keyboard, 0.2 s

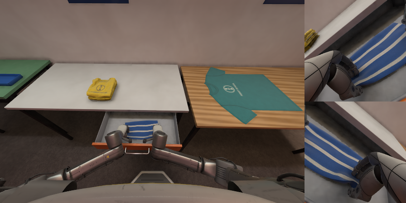R 25 778 314, 0 100 -1, 1 1 100, 34, tips 14 26 134, 25 75 135, 7 75 135, -12 76 131. L -196 778 315, 0 100 -1, -1 -1 -100, 33, tips 15 -26 134, 25 -75 135, 7 -76 135, -11 -76 131. Base. Head 0 50. Camera 1502, 0 77 64, 100 0 0

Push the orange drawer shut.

R> r1 s3 k2 index 0 1 0 middle 0 1 0 ring 0 1 0 L> r1 s3 k2 q1 index 0 -1 0
